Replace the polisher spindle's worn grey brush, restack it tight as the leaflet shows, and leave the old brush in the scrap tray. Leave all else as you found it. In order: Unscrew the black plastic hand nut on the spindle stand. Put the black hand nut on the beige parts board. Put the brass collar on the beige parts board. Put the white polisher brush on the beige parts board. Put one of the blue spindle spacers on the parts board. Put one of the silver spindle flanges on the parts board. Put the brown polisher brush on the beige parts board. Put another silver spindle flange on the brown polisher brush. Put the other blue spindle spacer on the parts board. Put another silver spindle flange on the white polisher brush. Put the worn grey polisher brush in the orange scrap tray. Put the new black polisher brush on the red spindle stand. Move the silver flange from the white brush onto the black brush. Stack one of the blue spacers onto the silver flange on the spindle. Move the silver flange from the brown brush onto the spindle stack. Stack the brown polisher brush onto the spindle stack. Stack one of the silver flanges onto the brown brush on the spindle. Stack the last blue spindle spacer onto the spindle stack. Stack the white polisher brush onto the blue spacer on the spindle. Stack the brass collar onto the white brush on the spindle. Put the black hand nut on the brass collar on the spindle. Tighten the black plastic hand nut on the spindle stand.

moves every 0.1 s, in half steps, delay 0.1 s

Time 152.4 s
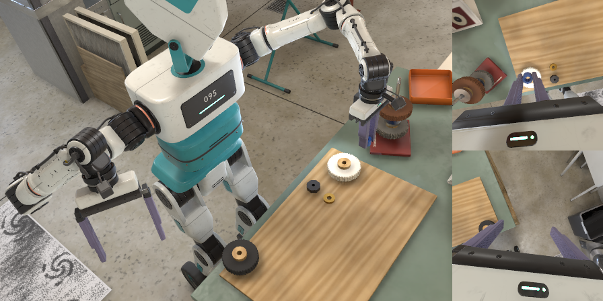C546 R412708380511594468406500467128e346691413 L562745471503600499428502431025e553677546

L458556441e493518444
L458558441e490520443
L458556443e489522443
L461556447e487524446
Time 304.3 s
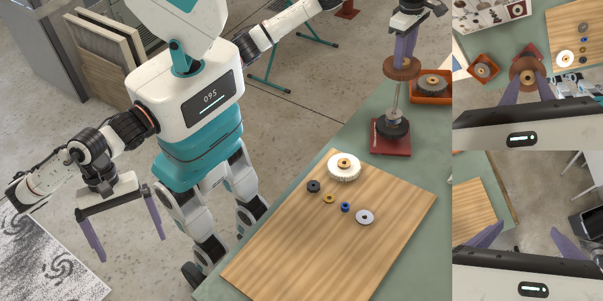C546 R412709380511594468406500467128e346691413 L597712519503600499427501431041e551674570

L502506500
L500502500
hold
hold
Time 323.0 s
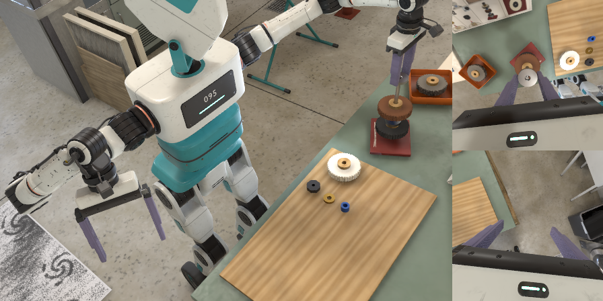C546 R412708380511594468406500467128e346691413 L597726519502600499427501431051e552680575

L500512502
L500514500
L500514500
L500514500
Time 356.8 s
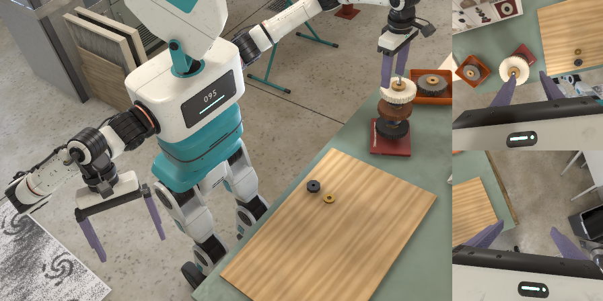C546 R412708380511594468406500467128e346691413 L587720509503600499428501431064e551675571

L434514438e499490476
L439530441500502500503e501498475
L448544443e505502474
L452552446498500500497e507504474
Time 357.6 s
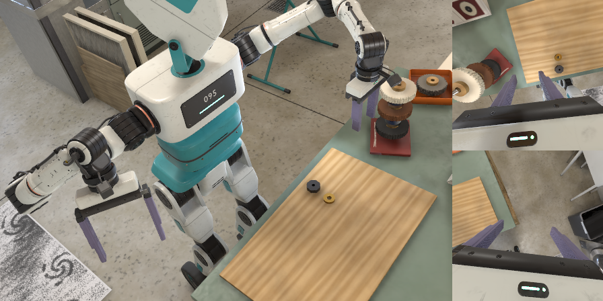C546 R412709380511594468406500467128e346691413 L562738485503600499427501431060e552674560

L452564453e504512458
L454564456e501514457
L456564456
L454566456498500500497
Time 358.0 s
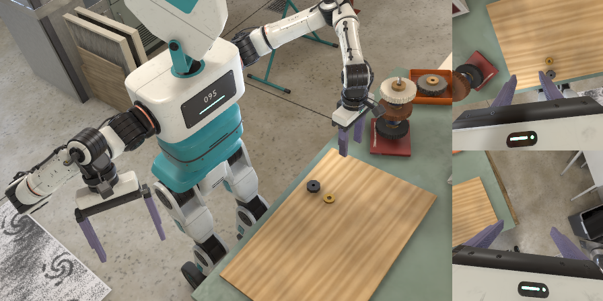C546 R412709380511594468405500467128e346691413 L552752474502600499427501431060e553676550

L452564455498500500507
L450562455
L452562457
L460562461e491518447
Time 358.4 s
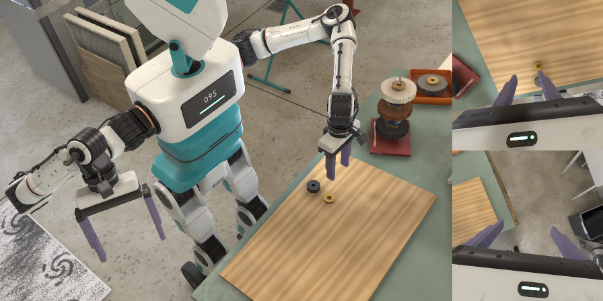C546 R412708380511594468406500467128e346691413 L541766464502600499427501431057e553681538

L472558471
L484552483
L492548491
L497542496500500500503
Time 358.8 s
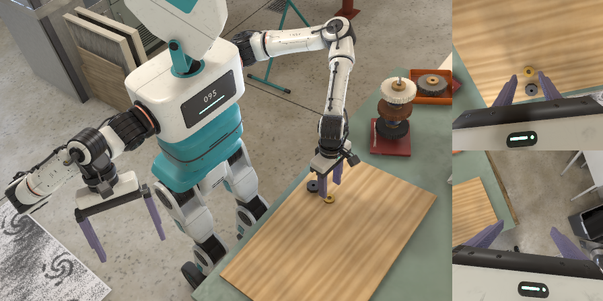C546 R412709380511594468406500467128e346691413 L535779459502600499427501431057e551685528

L498534498
L500528498500500500496
L500522498
L498516498
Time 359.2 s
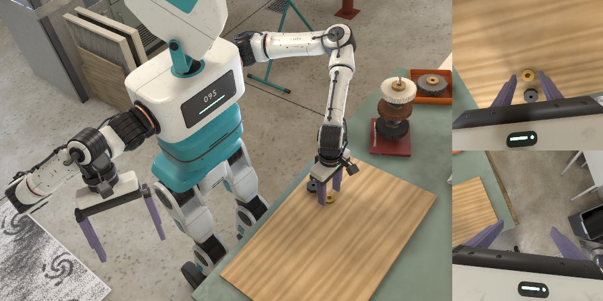C546 R412709380511594468406500467128e346691413 L535786459502600500427501431060e552690526

L498510500498500498506
L500508502
L500504500500500500500
L500502500
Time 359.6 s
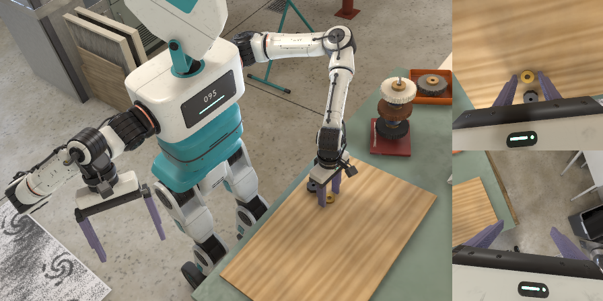C546 R412709380511594468406500467128e346691413 L535789459503600498427501431056e552691526

hold
hold
L500498500500500500495
hold
L500500500500500500495
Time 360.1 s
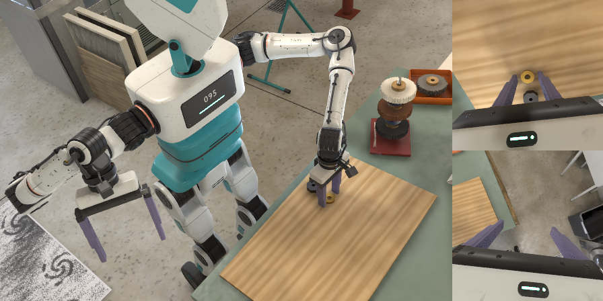C546 R412709380511594468406500467128e346691413 L535789458503600499427501431053e552691526

L500500500500500500495
hold
L500500500500500500495
hold
L500500500500500500495
hold
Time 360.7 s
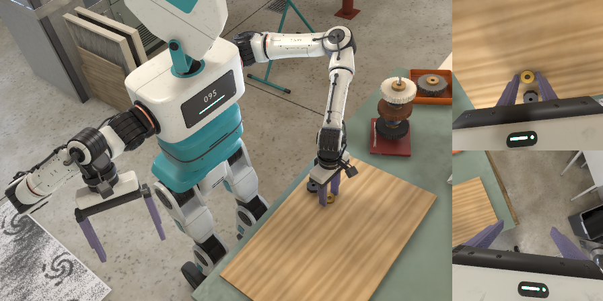C546 R412709380511594468406500467128e346691413 L535789458503600499427501431046e552691526

L500500500500500500495
hold
L500500500500500500495
hold
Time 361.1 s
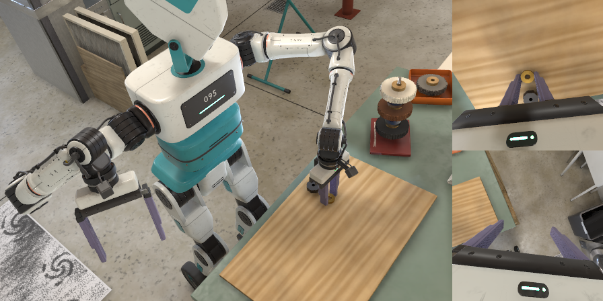C546 R412709380511594468406500467128e346691413 L535788458503600499427501431036e552691526

L500500500500500500495
L500500500500500500504
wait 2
L500496500e498492498
L500492500e498488500
L500480500
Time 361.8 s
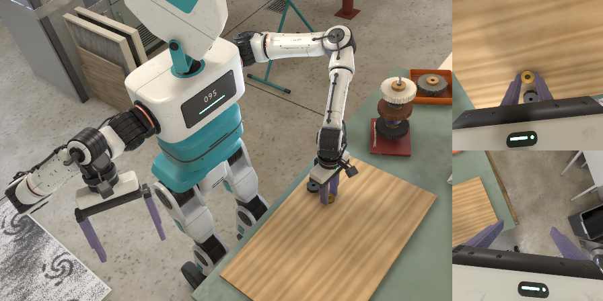C546 R412709380511594468406500467128e346691413 L535788458503600499427501431035e552691526

L500466502
L503452504
L508444509
L518436521
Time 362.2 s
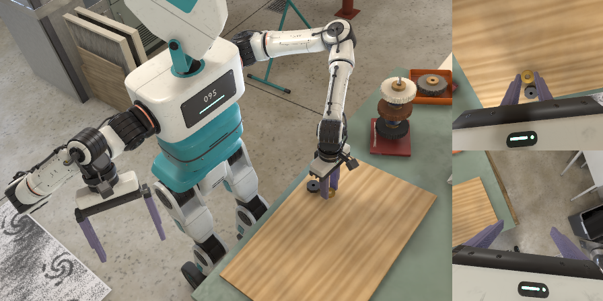C546 R412709380511594468406500467128e346691413 L535780459503600499427501431035e552687528

L529432535e506468548
L537432543e506468558
L544432548e506474560
L548432547e504480558
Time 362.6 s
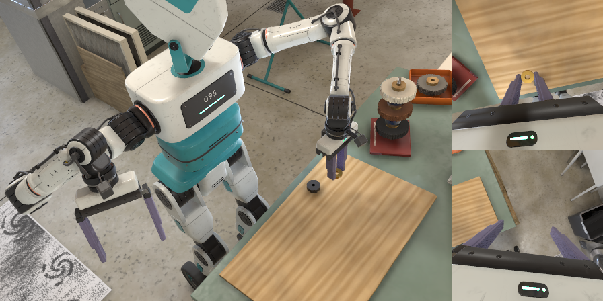C546 R412709380511594468406500467128e346691413 L542765467503600498427501431035e553680538

L548432545e500482553
L550432545e500484549
L550432545e497486547
L552432547e497488544
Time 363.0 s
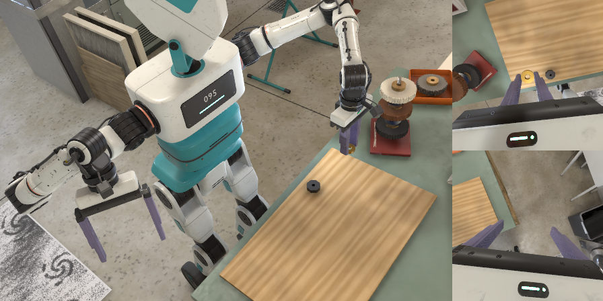C546 R412708380511594468406500467128e346691413 L553750477502600498427501431035e554676551

L552430547e493488538
L548426545e492486532
L542426545e491486528
L541430543e493486524
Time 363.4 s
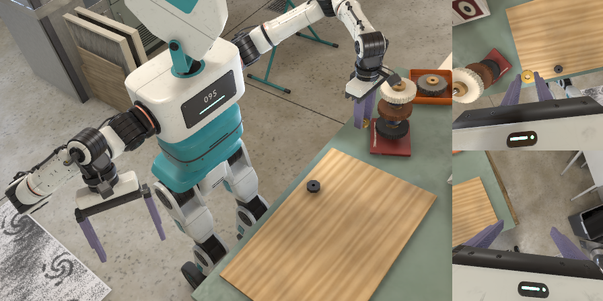C546 R412709380511594468406500467128e346691413 L564734487502600498427501431035e552674560

L544436544e494488520
L546444546e493490518
L548456545
L548474545
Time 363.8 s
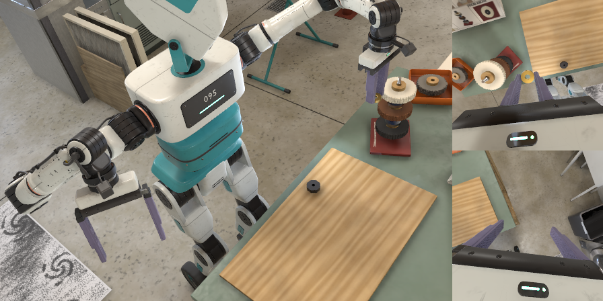C546 R412709380511594468406500467128e346691413 L574720497502600498427501431035e551671565

L546490548
L548498547
L548500545
L550500545e498502513
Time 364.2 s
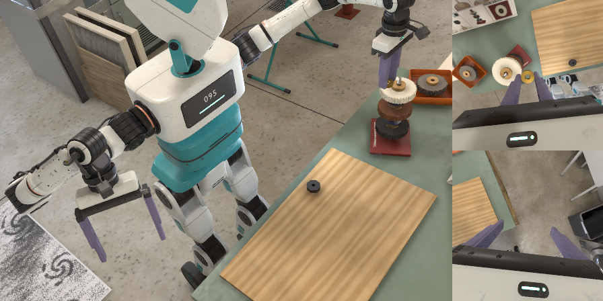C546 R412708380511594468406500467128e346691413 L585718507502600498427501431035e551673570

L550498543
L545500540
L536506536
L523510524
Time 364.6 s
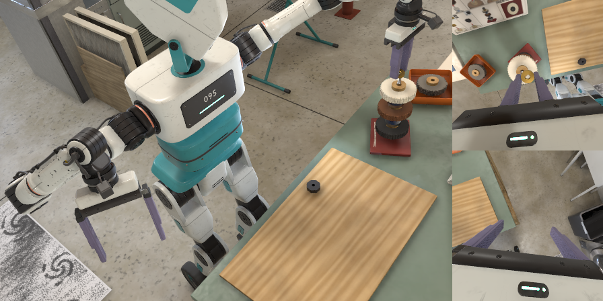C546 R412709380511594468406500467128e346691413 L595718517502600499427501431035e551674572

L511512512
L503514505
L500514502
L500512500
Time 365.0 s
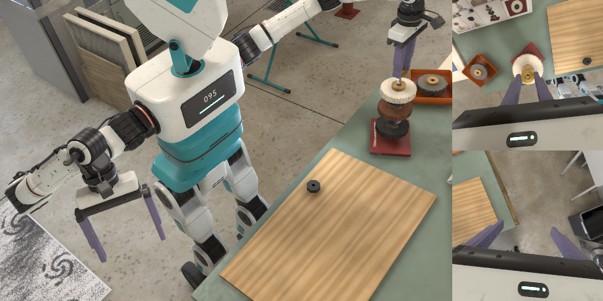C546 R412709380511594468406500467128e346691413 L597721519503600499427501431035e551676574

L500508500
hold
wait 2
L498500500
hold
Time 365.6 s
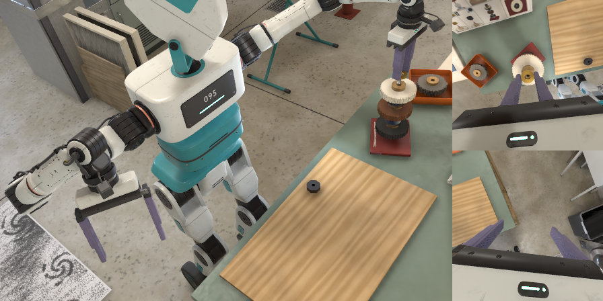C546 R412709380511594468406500467128e346691413 L597722519503600499427501431035e551677574

L498504498
L498506498
L498508498
L498508498
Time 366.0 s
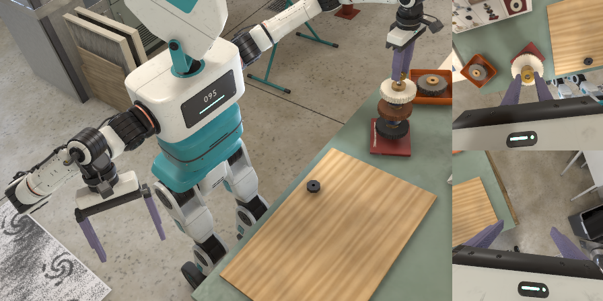C546 R412709380511594468406500467128e346691413 L596724519503600499427501431035e552678575

L498510500
L500510500
L500510500
L500508500
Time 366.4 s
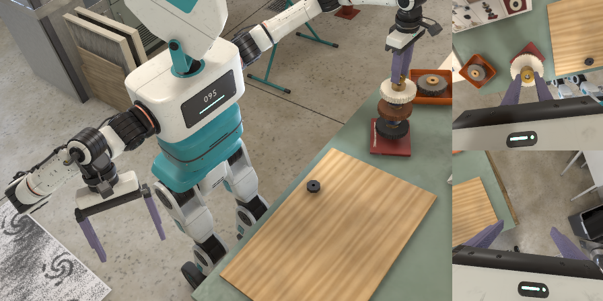C546 R412709380511594468406500467128e346691413 L596726519503600499427501431035e552679575

L500508502
L500510502
L500510502
L500510500
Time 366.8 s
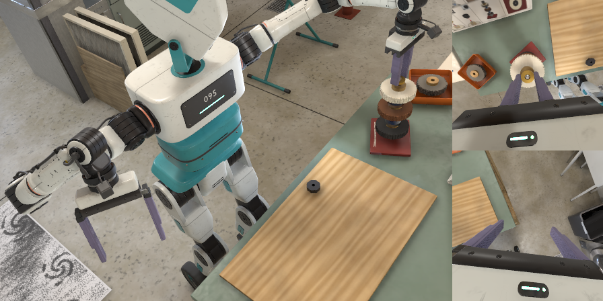C546 R412709380511594468406500467128e346691413 L596728519503600499427501431035e552680576

L500510500
L498510500
L498508500
L498506500
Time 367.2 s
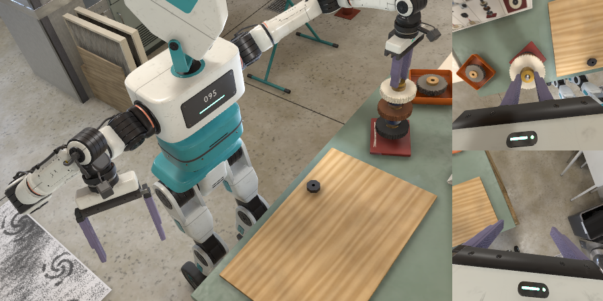C546 R412709380511594468406500467128e346691413 L596730519503600499427501431034e552681577

hold
hold
hold
hold
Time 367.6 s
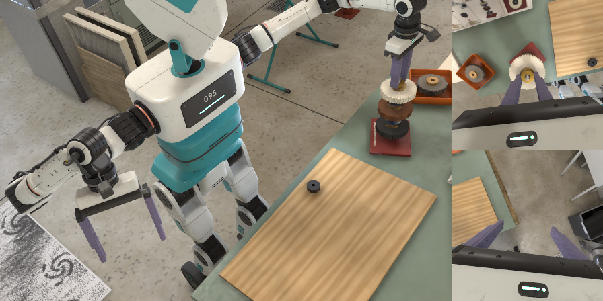C546 R412709380511594468406500467128e346691413 L596730519503600499427501431034e552681577

L498500500500500502515
L498500500500500502503
L500500500500500500522
hold
hold
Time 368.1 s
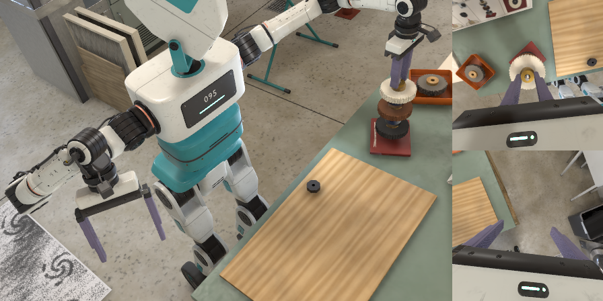C546 R412709380511594468406500467128e346691413 L596730519503600499427501431037e552681577

hold
hold
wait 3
L498494500
L498488500
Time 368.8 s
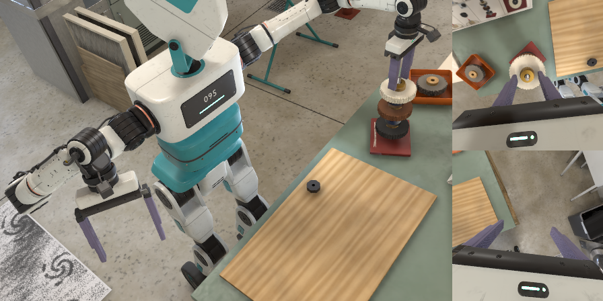C546 R412709380511594468406500467128e346691413 L596730519503600499427501431056e552681577

L498478498e497484495
L500470498
L498464498
L495464497
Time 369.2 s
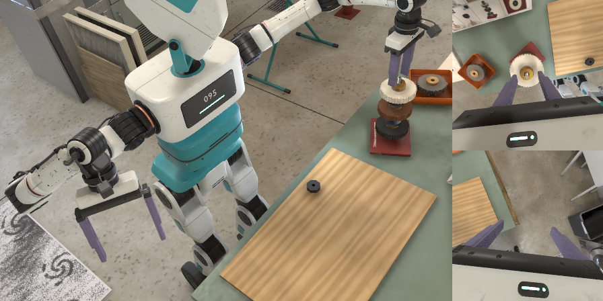C546 R412708380511594468406500467128e346691413 L596726519503600499427501431056e551678576

L481472487
L464482475
L447494462
L435502452e497490495
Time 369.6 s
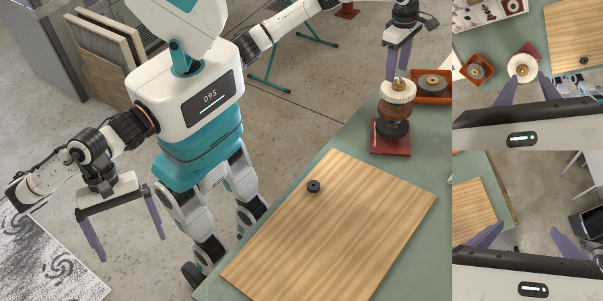C546 R412709380511594468406500467128e346691413 L592720516503600499427501431056e551676574

L428508447e496488491
L426510446500498502500e499488486
L431520451500492502500e501494485
L436534456498486502504e502498487
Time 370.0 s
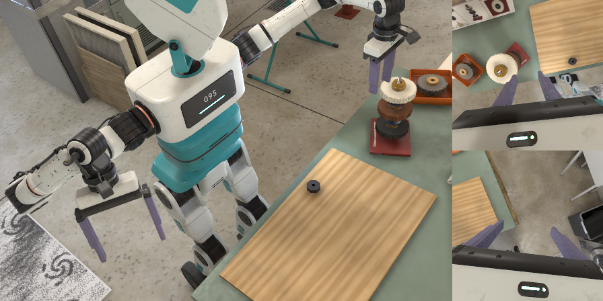C546 R412708380511594468406500467128e346691413 L576721505503600499428502431056e550674572

L440548457498480502500
L442554457498474500500
L443560459500472500500
L443564462500474502500
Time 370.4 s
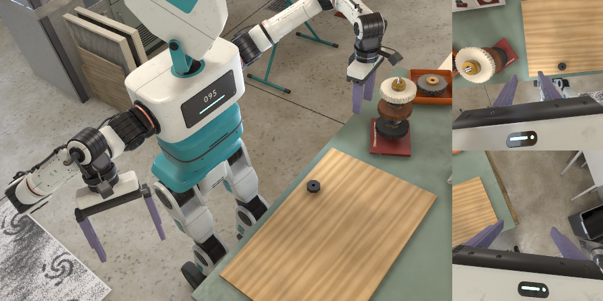C546 R412709380511594468406500467128e346691413 L563731496503600500439502421060e551674569

L443562460498474502500
L443558459498474500500e503496467
L443560460498474500500e502494461
L445564460498474500505e501500455
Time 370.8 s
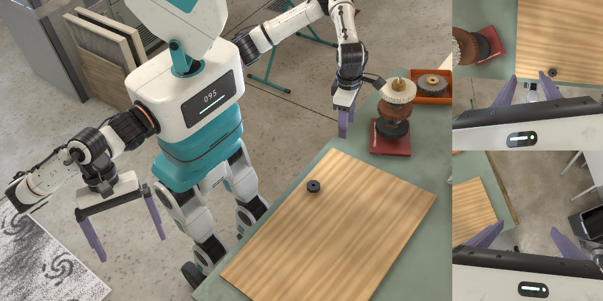C546 R412708380511594468406500467128e346691413 L550744487503600501456502410060e552674561

L445566460498474502500
L443564459498474502503
L443562459498472500500
L443562460500474500500
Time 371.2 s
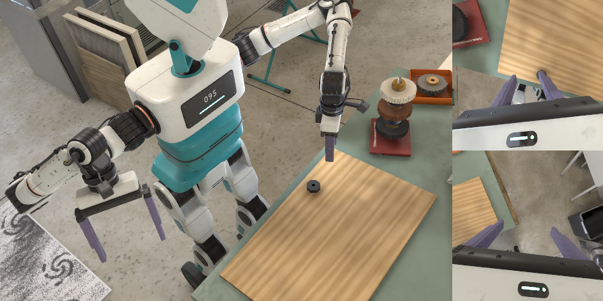C546 R412709380511594468406500467128e346691413 L537759478503600501475501403060e553674550

L451560467500476500500e492508440
L460558473498478500500e492510451
L472554483498486500500e497516464
L486552491498494500500e501520473
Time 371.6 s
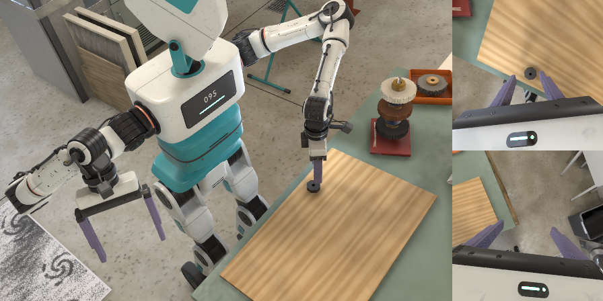C546 R412709380511594468405500467128e346691413 L526772470503600502494502400063e551677536

L495548495
L500544498
L500534500
L498524500
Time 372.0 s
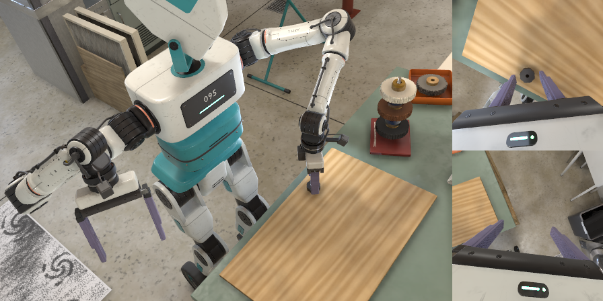C546 R412709380511594468406500467128e346691413 L524783469503600501497501400063e551681531

L500516500
L500514500
L502510500
L502508502
